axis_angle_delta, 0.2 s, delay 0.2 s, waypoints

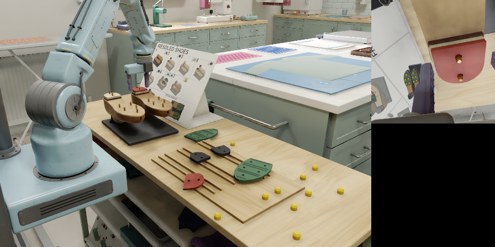R 496 323 899, 0 -1 -100, -100 5 -1, 61. Base. Camera -160 -842 1258, 55 75 -37, 80 -59 -1

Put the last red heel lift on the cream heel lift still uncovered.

position: 0.4 -6.4 1.8; rotation: 0.30 0.90 -0.33 0.4
base: 0.0 0.0 0.0
